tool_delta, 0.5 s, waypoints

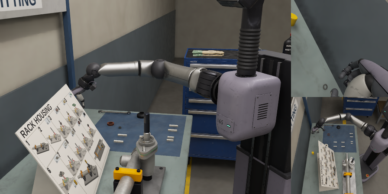R -323 492 1304, 1 100 0, -99 1 -10, 14, tips 14 20 90, 14 57 91, 5 36 62, -8 34 55. Base. Camera 572, 0 31 95, 100 1 0

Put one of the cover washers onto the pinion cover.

R483526562499500500501t500500501i499501501m500500501r500500501 B500500500
